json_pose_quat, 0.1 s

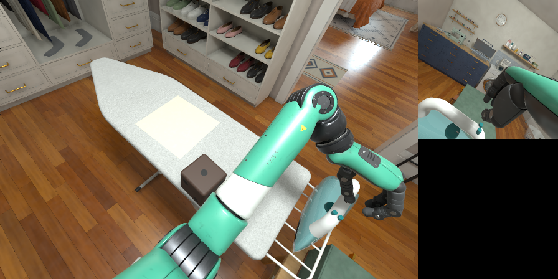R 689 -215 1075, 0 -41 -91, -1 -91 41, 17, tips 21 39 153, 30 77 155, 6 77 154. Camera 312 -24 1477, 51 34 -79, 66 -75 11
{"arm": {"position": [0.689, -0.215, 1.075], "rotation": [0.208, 0.978, -0.008, -0.001], "gripper": 0.017, "thumb": [0.021, 0.039, 0.153], "index": [0.030, 0.077, 0.155], "middle": [0.006, 0.077, 0.154]}}

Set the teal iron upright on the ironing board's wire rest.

{"arm": {"position": [0.700, -0.208, 1.066], "rotation": [0.208, 0.978, -0.020, -0.003], "gripper": 0.046, "thumb": [0.022, 0.022, 0.153], "index": [0.030, 0.094, 0.155], "middle": [0.006, 0.092, 0.154]}}
